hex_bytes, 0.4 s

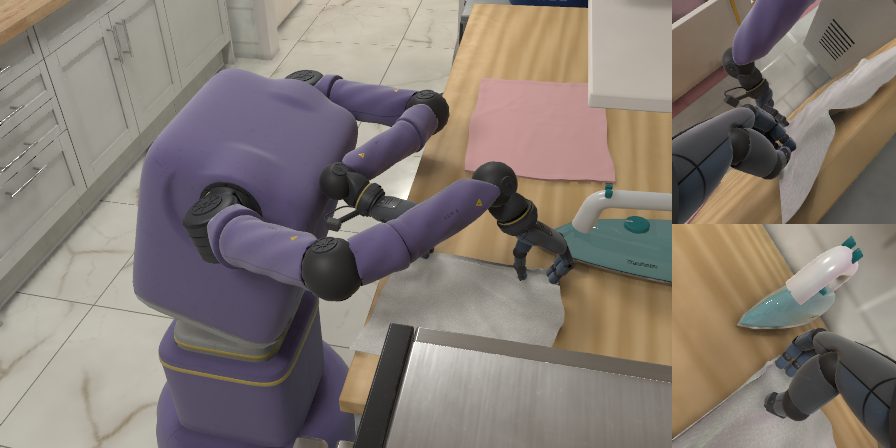R 295 813 901, -6 99 -13, 100 6 -2, 34, tips 17 15 105, 26 64 106, 7 64 106. L 104 824 991, 50 81 -32, -68 59 43, 0, tips 17 -44 100, 26 -51 107, 7 -51 107. Camera 1730, -4 61 79, 100 6 0

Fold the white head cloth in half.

7FF80180080080080070080080080080080F7FA8008008007FA87D7BE800800800FFF8007F47F58007F5801800800800
